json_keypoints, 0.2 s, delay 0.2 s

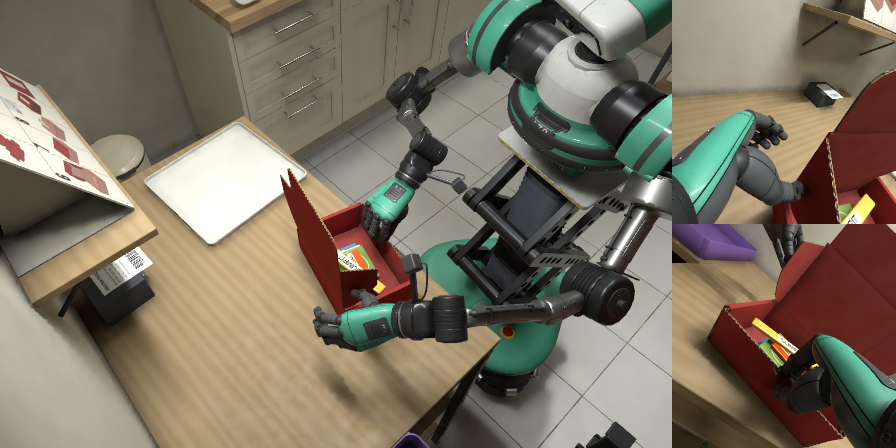R 486 -49 884, 26 6 -96, 93 24 26, 0, tips 16 37 124, 21 51 126, 5 48 122, -12 44 120, -27 47 109. L 679 78 980, -1 -78 -62, -100 1 -1, 61, tips 15 -9 124, 21 -85 126, 4 -86 125, -12 -86 121, -28 -88 109. Base. Camera 887 446 1785, -30 -52 -80, -85 53 -3
{"right": {"points": [455.3, -56.3, 999.6, 476.8, -51.1, 881.2, 495.5, -46.3, 886.5], "thumb": [15.9, 37.1, 123.7], "index": [21.1, 51.2, 125.7], "middle": [4.6, 48.0, 122.2], "ring": [-12.1, 43.6, 120.2], "little": [-27.1, 47.4, 109.1]}, "left": {"points": [680.0, 172.4, 1054.2, 638.7, 78.9, 979.4, 719.8, 77.9, 979.8], "thumb": [14.6, -9.4, 124.4], "index": [20.7, -85.4, 125.7], "middle": [4.0, -85.7, 125.4], "ring": [-12.1, -86.4, 121.1], "little": [-27.5, -88.1, 109.0]}, "base": [0.0, 0.0, 0.000]}

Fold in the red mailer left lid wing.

{"right": {"points": [454.7, -55.8, 993.8, 476.3, -50.5, 875.5, 494.9, -45.6, 880.8], "thumb": [13.9, 62.1, 112.7], "index": [19.1, 29.2, 115.7], "middle": [4.6, 47.0, 122.2], "ring": [-11.4, 43.1, 119.4], "little": [-27.7, 48.1, 109.0]}, "left": {"points": [660.2, 180.9, 1053.6, 619.3, 87.3, 978.8, 700.3, 86.5, 979.3], "thumb": [16.3, -9.5, 123.9], "index": [20.7, -86.0, 125.7], "ring": [-12.1, -86.2, 121.1]}}
